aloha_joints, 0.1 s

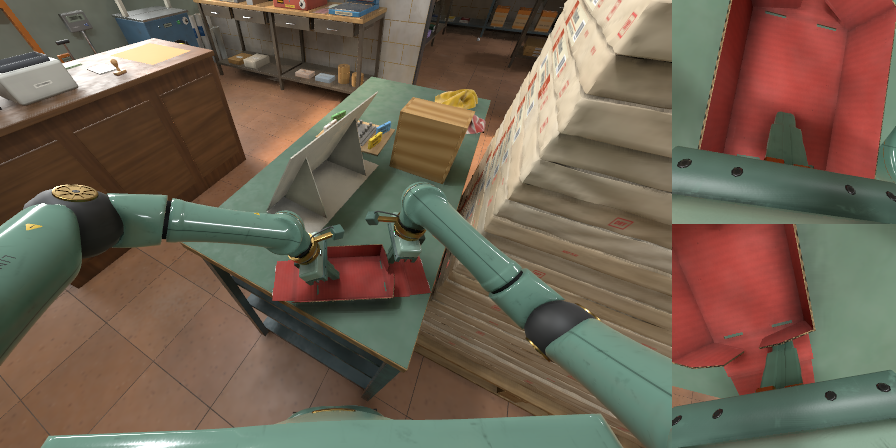R joints 38 23 -40 90 84 -119 -11, 471 -157 34, 1 14 -99, 100 0 1, 0. L joints 81 20 -115 87 99 -38 -16, 437 -7 17, 0 -48 -88, -100 0 -1, 0. Torso joints 378. Base. Head -2 50. Camera 128 -2 590, 64 -2 -77, -3 -100 0
[1.405, 0.342, -2.008, 1.514, 1.733, -0.669, -0.278, 0.00, 0.661, 0.398, -0.694, 1.576, 1.472, -2.085, -0.192, 0.00, 0.378, 0.000, 0.000, 0.000, -0.031, 0.875]

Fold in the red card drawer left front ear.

[1.390, 0.332, -2.011, 1.494, 1.740, -0.670, -0.291, 0.00, 0.673, 0.328, -0.718, 1.557, 1.452, -2.111, -0.139, 0.00, 0.376, 0.000, 0.000, 0.000, -0.031, 0.875]
